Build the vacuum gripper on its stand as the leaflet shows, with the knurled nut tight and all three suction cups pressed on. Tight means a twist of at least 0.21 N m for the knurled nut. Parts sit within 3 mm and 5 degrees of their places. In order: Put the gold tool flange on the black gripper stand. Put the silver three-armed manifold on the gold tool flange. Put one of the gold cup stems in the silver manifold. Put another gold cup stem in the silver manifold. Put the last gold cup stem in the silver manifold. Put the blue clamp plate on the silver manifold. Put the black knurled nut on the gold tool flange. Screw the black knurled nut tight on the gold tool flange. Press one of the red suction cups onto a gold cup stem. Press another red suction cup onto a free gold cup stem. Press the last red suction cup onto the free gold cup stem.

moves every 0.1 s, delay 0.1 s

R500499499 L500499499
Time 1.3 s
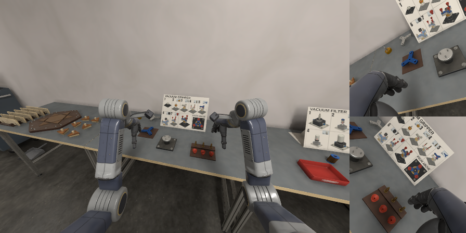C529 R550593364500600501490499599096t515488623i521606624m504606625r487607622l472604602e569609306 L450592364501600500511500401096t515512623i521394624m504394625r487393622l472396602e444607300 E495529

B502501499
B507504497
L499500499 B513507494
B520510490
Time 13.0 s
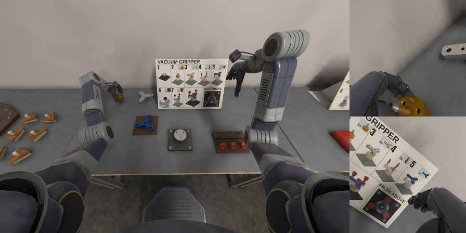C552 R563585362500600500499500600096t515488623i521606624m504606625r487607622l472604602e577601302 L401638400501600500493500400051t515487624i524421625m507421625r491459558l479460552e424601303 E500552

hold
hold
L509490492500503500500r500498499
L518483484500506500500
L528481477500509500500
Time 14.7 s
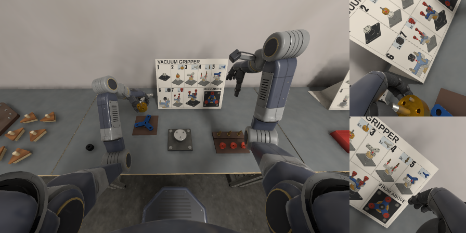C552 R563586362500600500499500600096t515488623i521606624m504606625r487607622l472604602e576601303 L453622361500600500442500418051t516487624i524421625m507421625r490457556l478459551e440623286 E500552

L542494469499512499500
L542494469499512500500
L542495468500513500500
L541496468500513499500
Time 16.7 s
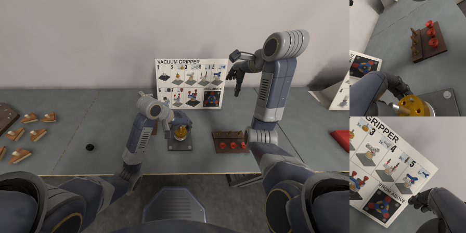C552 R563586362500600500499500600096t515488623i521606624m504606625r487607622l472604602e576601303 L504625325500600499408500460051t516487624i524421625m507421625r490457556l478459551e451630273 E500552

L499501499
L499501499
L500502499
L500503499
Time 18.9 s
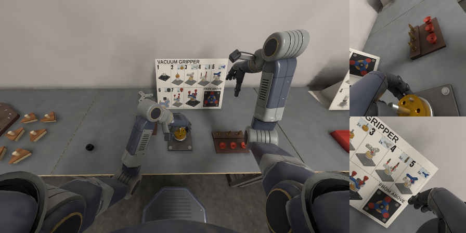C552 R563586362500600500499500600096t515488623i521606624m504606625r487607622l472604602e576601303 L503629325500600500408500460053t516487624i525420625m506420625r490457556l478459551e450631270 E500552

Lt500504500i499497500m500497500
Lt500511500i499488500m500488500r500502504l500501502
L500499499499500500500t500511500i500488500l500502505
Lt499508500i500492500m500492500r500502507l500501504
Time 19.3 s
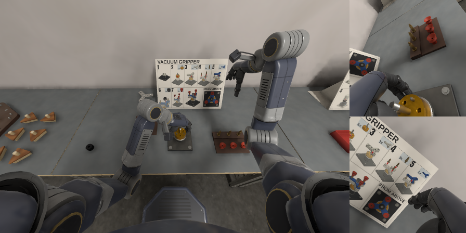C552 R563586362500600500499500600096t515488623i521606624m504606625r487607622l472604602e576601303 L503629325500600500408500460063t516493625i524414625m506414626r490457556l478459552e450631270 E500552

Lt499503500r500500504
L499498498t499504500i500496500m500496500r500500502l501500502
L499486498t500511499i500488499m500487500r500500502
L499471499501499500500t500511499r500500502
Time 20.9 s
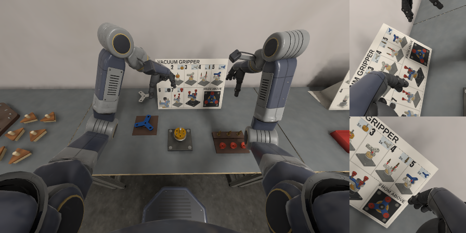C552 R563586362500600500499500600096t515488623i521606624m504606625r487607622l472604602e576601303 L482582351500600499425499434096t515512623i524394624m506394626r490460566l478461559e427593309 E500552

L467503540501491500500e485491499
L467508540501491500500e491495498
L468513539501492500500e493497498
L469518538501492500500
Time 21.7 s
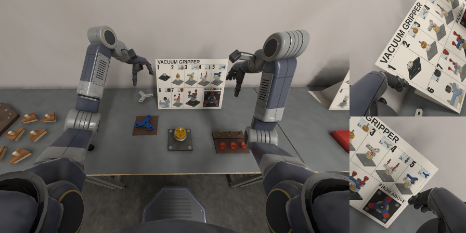C552 R563586362500600500499500600096t515488623i521606624m504606625r487607622l472604602e577601302 L454592386501600499444499417096t515512623i524394624m506394626r490460566l478461559e417587308 E500552

L478541525501491501500
L482545522501492500500
L486548517501492500500
L489548513501492500500
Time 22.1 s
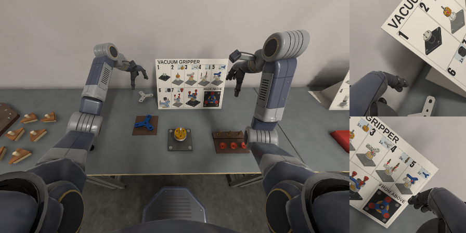C552 R563586362500600500499500600096t515488623i521606624m504606625r487607622l472604602e577601302 L444610398501600499455499411096t515512623i524394624m506394626r490460566l478461559e418591307 E500552

L494546509501493501500
L497542505501494501500
L500533501501495500500
L501523500500496500500
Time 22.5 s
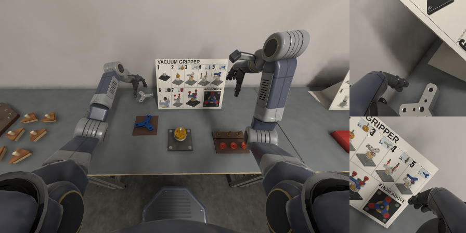C552 R563586362500600500499500600096t515488623i521606624m504606625r487607622l472604602e577601302 L440630403501600499465499406096t515512623i524394624m506394626r490460566l478461559e420597305 E500552

L501512499
hold
L500499499501500500500
hold
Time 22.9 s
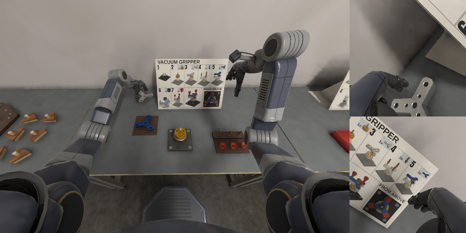C552 R563586362500600500499500600096t515488623i521606624m504606625r487607622l472604602e577601302 L440636403501600499469499405096t515512623i524394624m506394626r490460566l478461559e421599303 E500552

hold
L501505498
L502511498
L501514498
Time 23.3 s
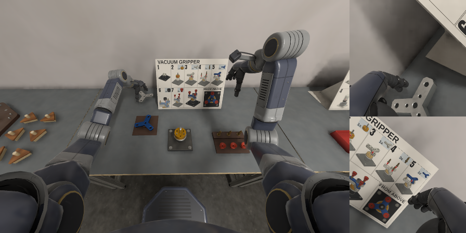C552 R563586362500600500499500600096t515488623i521606624m504606625r487607622l472604602e577601302 L440637403501600500469500405096t515512623i524394624m506394626r490460566l478461559e422600303 E500552

L500514499
L500512499
L501508499
L500504498
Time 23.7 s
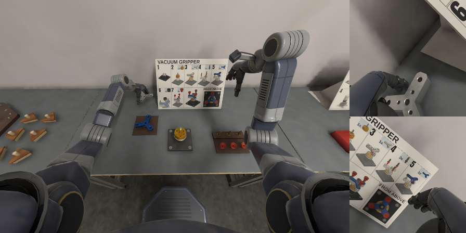C552 R563586362500600500499500600096t515488623i521606624m504606625r487607622l472604602e577601302 L440644403501600499469500405096t515512623i524394624m506394626r490460566l478461559e423602302 E500552

hold
hold
L500499499
hold
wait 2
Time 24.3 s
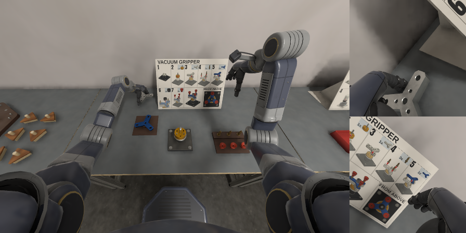C552 R563586362500600500499500600096t515488623i521606624m504606625r487607622l472604602e577601302 L440645403501600499469500405096t515512623i524394624m506394626r490460566l478461559e423602302 E500552

Lt500488502i500507501m500507500
Lt500483502i500512501m500512500
Lt500484501i500512501
Lt500489500i500508500m500511500
Lt500498501i500502501m500501500
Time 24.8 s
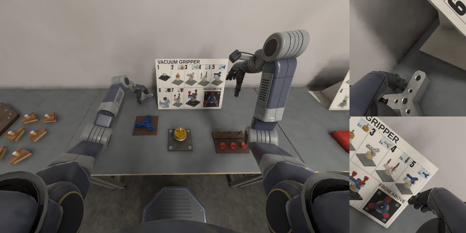C552 R563586362500600500499500600096t515488623i521606624m504606625r487607622l472604602e577601302 L440645403501600499469500405082t515500624i524403625m507403626r490460566l478461559e423602302 E500552

Lt501485501i499508501m500506500r500500498l501500499
Lt501471500i499513502m499512500r500500497l501500497
Lt502465498i499517501m499515499
Lm499515499r500500497
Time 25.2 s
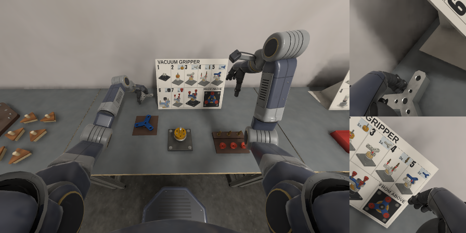C552 R563586362500600500499500600096t515488623i521606624m504606625r487607622l472604602e577601302 L440645403501600499469500405079t515499625i523404626m507405626r490460564l479460557e423602302 E500552

L500497499t502467497i500517501m499516499r500500497l500500498
L500493499l500500498
L500489499r500500497l500500498
L500487499r500500497l500499498
L500486499
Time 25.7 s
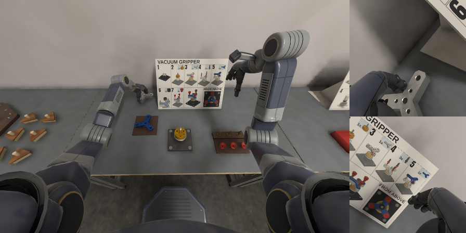C552 R563586362500600500499500600096t515488623i521606624m504606625r487607622l472604602e577601302 L440643403501600499469499405079t515498625i523405626m507405626r490460561l479460555e423602302 E500552

L500488498r500499498l500499498
hold
L500497499
Lt501467497r500499499l500499498
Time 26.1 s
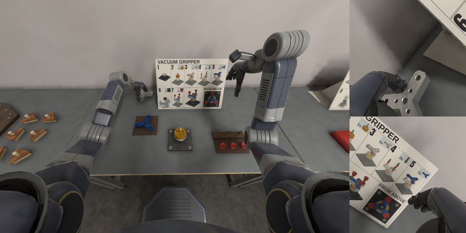C552 R563586362500600500499500600096t515488623i521606624m504606625r487607622l472604602e577601302 L440639403501600499469499405079t515498625i523405626m507405626r490460558l478459552e422601303 E500552

hold
hold
Li501517501r499499499
L501498499
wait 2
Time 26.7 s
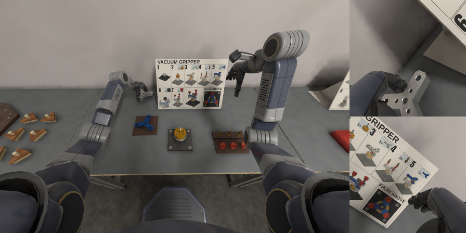C552 R563586362500600500499500600096t515488623i521606624m504606625r487607622l472604602e577601302 L440639403501600499469499405079t515498625i523405626m507405626r490458556l478458551e422601303 E500552

hold
L499490487501502500500
L497481475501504500500
L495478463500506500500
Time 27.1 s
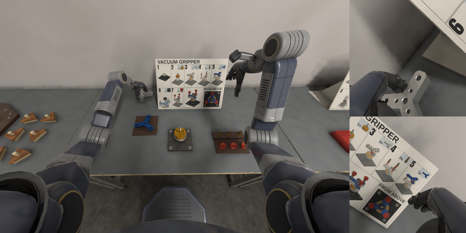C552 R563586361500600500499500600096t515488623i521606624m504606625r487607622l472604602e576601302 L440636400501600500467500406079t514498625i523405626m507405626r490458556l478458551e421602301 E500552

L496478455500508500500e483516478
L498479451500509499500
L501480451499509499500
L505480451499509500500
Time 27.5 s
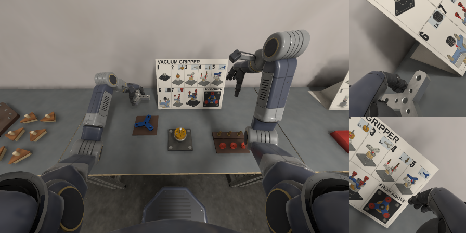C552 R563586362500600500499500600096t515488623i521606624m504606625r487607622l472604602e577601302 L439627381501600501456501410079t514498625i523405626m507405626r490458556l478458550e415610291 E500552

L509479451499509500500
L512480452499509500500
L515480452499509499500
L520480453499509499500t503467497i501516501m497516499r500499499
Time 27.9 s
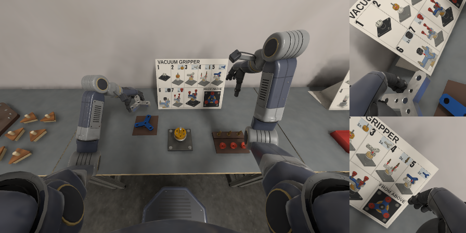C552 R563586362500600500499500600096t515488623i521606624m504606625r487607622l472604602e577601303 L443619361501600501445501417079t514498625i523405626m508405626r490458556l478458550e413616283 E500552

L525480455499509500500e500503496
L531482458499509500500e501501500
L535483461499509500500
L539485464499509500500
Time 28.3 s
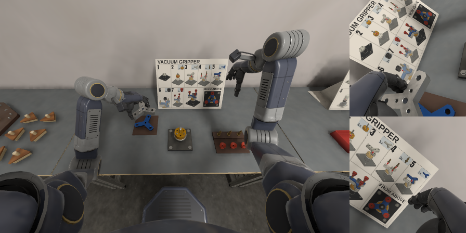C552 R563585362500600500499500600096t515488623i521606624m504606625r487607622l472604602e577601303 L455611342501600500434501425079t515498625i523405626m507405626r490457556l478458550e414619280 E500552

L542486467499508499500e499492511
L546488472499508499500e491484516
L547491477499509500500e499484521
L549495480500509499500e513489522
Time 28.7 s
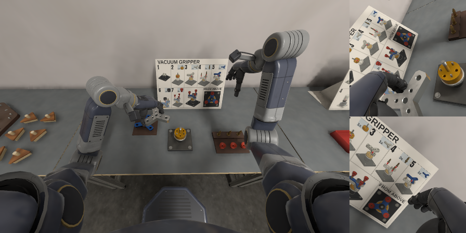C552 R563586362500600500499500600096t515488623i521606624m504606625r487607622l472604602e577601303 L477606328501600499424500435079t515498625i523405626m507405626r490457556l478458550e414614287 E500552

L549498482500508499500
L545504486500508499500
L537509491500507499500
L523512494500505499500
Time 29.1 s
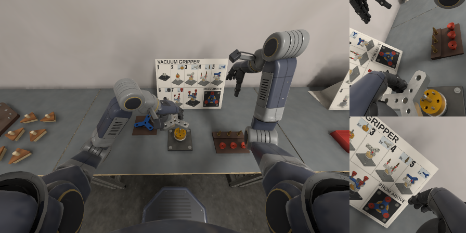C552 R563586362500600500499500600096t515488623i521606624m504606625r487607622l472604602e576601303 L495607323501600499417500444079t516498625i523405626m507405626r490457556l478458550e420612293 E500552

L511512496500503499500
L503508498
L500502499
hold
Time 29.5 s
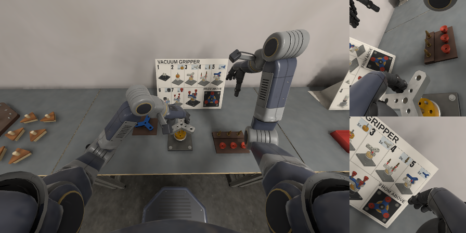C552 R563586362500600500499500600096t515488623i521606624m504606625r487607622l472604602e576601303 L500611322501600498415500447079t516498625i523405626m507405626r490457556l478458550e424614292 E500552

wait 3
L499499499t501467497i502516501
hold
L499499499
hold
hold
L499500499500501500500
L498502500
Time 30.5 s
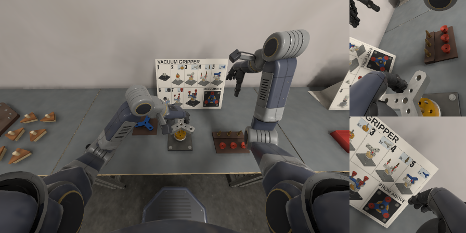C552 R563586362500600500499500600096t515488623i521606624m504606625r487607622l472604602e576601303 L499611322502600499415501447079t515498625i523405626m507405626r490457556l478458550e424614292 E500552

L498503499499501500500
L499503499
L499503499
L499503499
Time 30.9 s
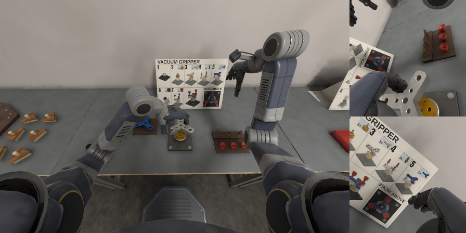C552 R563586362500600500499500600096t515488623i521606624m504606625r487607622l472604602e576601303 L499613322501600497414500448079t515498625i523405626m507405626r490457556l478458550e423615291 E500552

L500503499
L500504499
hold
hold
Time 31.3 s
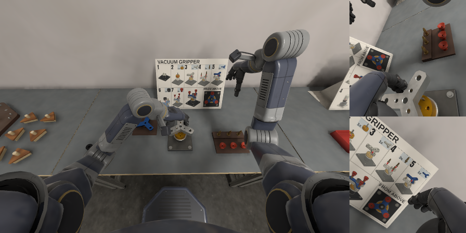C552 R563586362500600500499500600096t515488623i521606624m504606625r487607622l472604602e576601303 L499615322501600497415500448079t515498625i523405626m507405626r490457556l478458550e423616289 E500552

hold
L500505499
L499511499500499500500
L499513499
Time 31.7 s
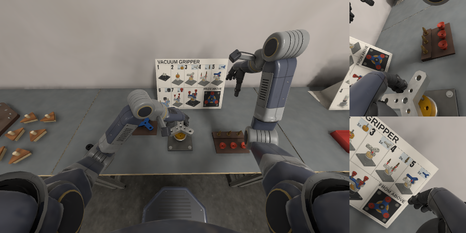C552 R563586362500600500499500600096t515488623i521606624m504606625r487607622l472604602e576601303 L499618322501600497415499448079t515498625i523405626m507405626r490457556l478458550e423618287 E500552

L500512499
L500509499
L499506499
L499505499
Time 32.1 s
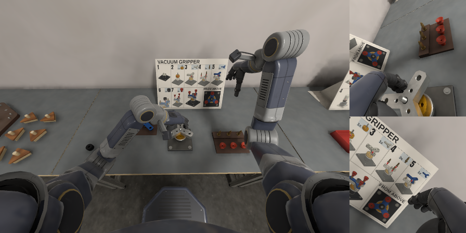C552 R563586362500600500499500600096t515488623i521606624m504606625r487607622l472604602e576601303 L499622322501600497415499447079t515498625i523405626m507405626r490457556l478458550e423620284 E500552

L500504499
L500502499
hold
hold
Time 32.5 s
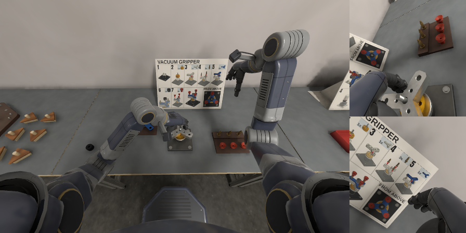C552 R563586362500600500499500600096t515488623i521606624m504606625r487607622l472604602e576601303 L499624322501600497415499447079t515498625i524405626m507405626r490457556l478458550e423622282 E500552

hold
Lt500483500i501508501m498508500
L499498499t501500500i500501500m500501500
Lt500501500i500498500m500498500
L500498499t500502500i500497500m500497500
Lt500503500i500496500m500496500
Lt500508500i500494500m500493500r500501502l500501501
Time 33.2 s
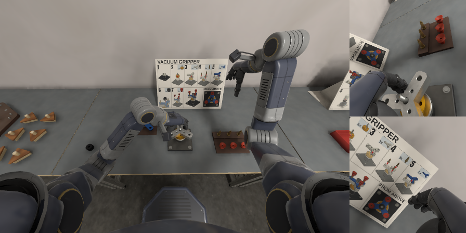C552 R563586362500600500499500600096t515488623i521606624m504606625r487607622l472604602e576601303 L499624322501600497415500447083t515501625i523402625m507403626r490457555l478458550e423621282 E500552

Lt500508499i500497500m499495500r500502506l500502505
Li500498500r500501504l500501504
Ri498500500m500488501r500494501l500499500 Lr500503504l501502504
Ri496500500m500457488r500467498l502482507 Lr500501505l501501504
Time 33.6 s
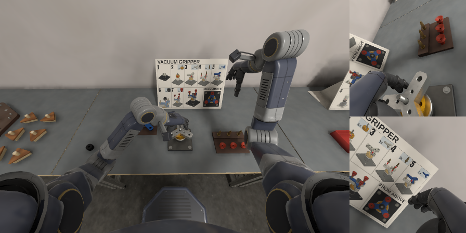C552 R563586362500600500499500600096t515488623i521606624m504606625r487607622l472604602e576601303 L499623322501600497415500447096t515509624i523397625m507397626r490459560l478460554e423621282 E500552

Ri495500500m502441464r502438474l505451500 Ll501501504
Rm502454454r502444453l507437475 Ll500500504
Ri498500500m502479464r503467451l505454453 Lr500500502l500500502
Rm501495484r502492471l503482460
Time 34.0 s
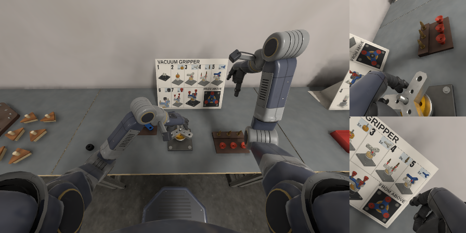C552 R563586362500600500499500600073t515488623i516605624m505548594r488547599l476556603e576601303 L499623322501600497415500447096t515510624i523397625m506397626r490460565l479461559e423621282 E500552

Rm500498493l500499479 Lr500500501
Rm500499495l501500496
R499504495t500507501i499493501r500501496l501501496 L499492499e497494507
R498514487500499500500t500512501i499489501 L498478500e496486518
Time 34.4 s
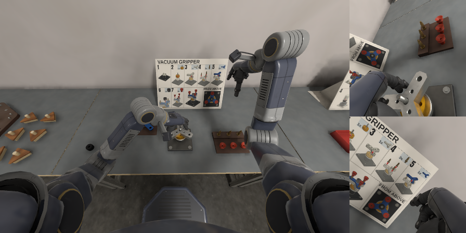C552 R563586362500600500499500600072t515488623i516605624m506543576r490539570l478538562e576601303 L499623322501600497415500447096t515510624i523397625m506397626r490460566l478461560e423621282 E500552

R496526478t500513501i500488501l500501498 L489473506500502500500
R494535472500498500500t500513500i500487500 L471481514500505500500
R494540470500498500500t500513500i500487500 L456493520501506500500
R495541468500498500500t500513500i500487500 L450504522501507500500
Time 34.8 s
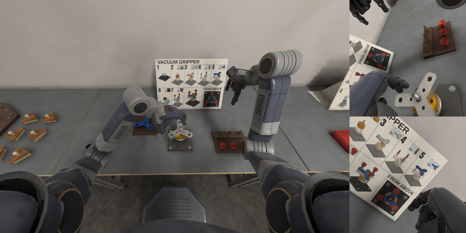C552 R561596354500600501497499600050t515502624i515591625m506543574r490540567l479539560e575612294 L493615326501600497413500450096t515510624i523397625m506397626r490460566l478461560e419616288 E500552

R496541468500497500500t500513500i500487500 L450511523500507500500
R495541469500497500500t500511500i500488500 L452514523500507501500
R495540472499498500500t500509500i500489500 L453517522501507501500
R495536475499498500500t500508500i500495500 L453519522501507500500
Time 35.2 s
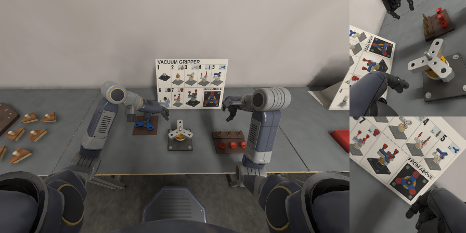C552 R559615340500600501493499600027t515517624i515575625m506543574r490540567l479539560e569628274 L471619336501600498408500460096t515510624i523397625m506397626r490460566l478461560e412617281 E500552

R496530480t500502500i500496500 L456520521501506500500
R497523487500499500500t500503500 L463521519501506501500e489495498
R499514492i500496499r500500499 L473521514501505501500e492495499
R500506496t501510498i501489498m500501498r500500497l500500498 L483519508500503501500
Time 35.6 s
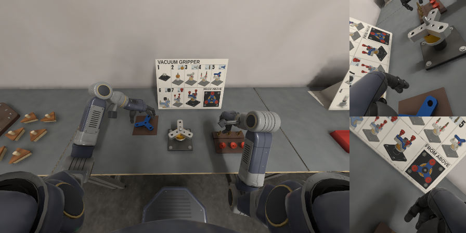C552 R558628332500600501491499600018t515523624i515569625m506543574r490540567l479539560e560634256 L453628345501600499405500469096t515510624i523397625m506396626r490460566l478461560e407616278 E500552

Rt500502500i500498500m500501500r500500499l501500500 L492514503500502501500
Rt501508498i501493498m500500499r500500498l500500499
Rt499496501i499506501m500500502r500500501l500500501 L500501499
hold
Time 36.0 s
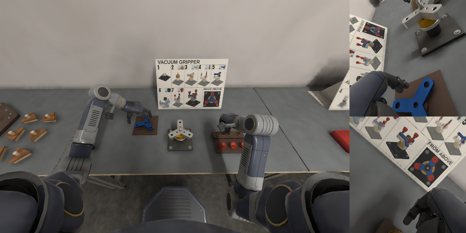C552 R558630331500600501491499600010t516529624i516563624m506544573r490540565l479539559e558635254 L448634348500600499404499473096t515510624i523397625m506397626r490460566l478461560e407616277 E500552

hold
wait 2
R501499499 L501499499
hold
L501499500
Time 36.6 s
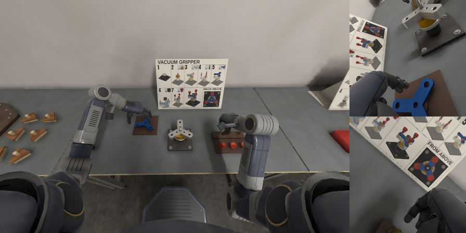C552 R558630331500600500491500600015t515525624i515568625m506544574r490540566l479539559e559635254 L448634348500600499404499473096t515510624i523397625m506397626r490460566l478461560e407616277 E500552

hold
hold
R501506499
R501512499500499499500
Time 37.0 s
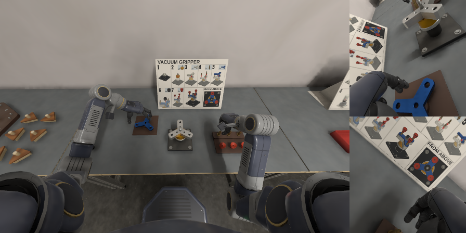C552 R558630331500600501491499600015t515525624i515568625m506544574r490540566l479539559e559635254 L448634348500600499404499473096t515510624i523397625m506397626r490460566l478461560e407616277 E500552

R501515500
R501515500
R501513500
R500511499
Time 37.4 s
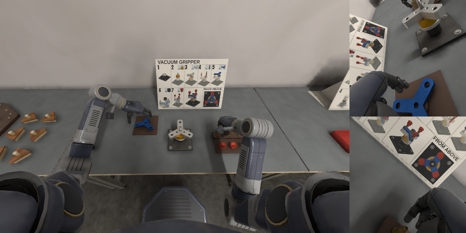C552 R558637331501600500490500600016t515525624i515568625m506544574r490540566l479539559e556635249 L448634348500600499404499473096t515510624i523397625m506397626r490460566l478461560e407616277 E500552

hold
hold
hold
R501500499t500506500i500496500
hold
